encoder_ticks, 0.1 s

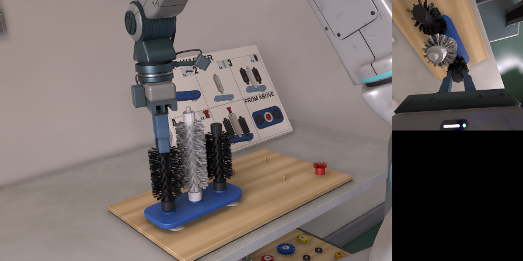R joints -43 24 -29 106 14 54 107, 511 164 173, 0 0 -100, -99 16 0, 25. Torso joints 512. Camera -234 418 434, 88 -38 -29, -42 -91 -7
1560,2326,1718,3249,2213,2657,3264,25,512

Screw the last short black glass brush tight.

1559,2325,1717,3247,2212,2660,3265,33,512
